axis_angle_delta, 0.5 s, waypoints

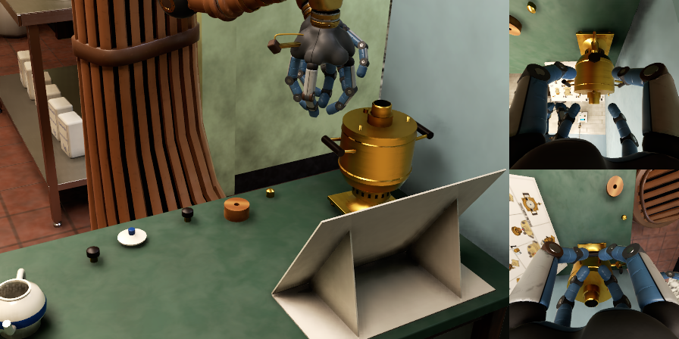R 620 -128 297, 0 1 -100, -27 96 1, 32, tips 0 -28 176, 25 0 175, 0 24 175, -26 0 175. L 527 80 268, 66 -32 -68, -14 84 -53, 95, tips 0 57 179, 57 0 178, 0 -57 179, -57 0 179. Base. Camera 1418 -1290 908, -56 67 -48, 76 65 3

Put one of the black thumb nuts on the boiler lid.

right position: -5.2 -5.9 -3.3; rotation: -0.14 -0.03 -0.99 1.8; gripper: 4.5; thumb: 0.0 -0.5 0.2; index: 0.8 0.0 0.3; middle: 0.0 0.9 0.3; ring: -0.7 0.0 0.3
left position: 0.0 0.0 0.0; rotation: -0.01 0.62 -0.78 0.3; thumb: 0.0 0.0 0.0; index: 0.0 0.0 0.0; middle: 0.0 -0.1 0.0; ring: 0.0 0.0 0.0
base: 0.0 0.0 0.0
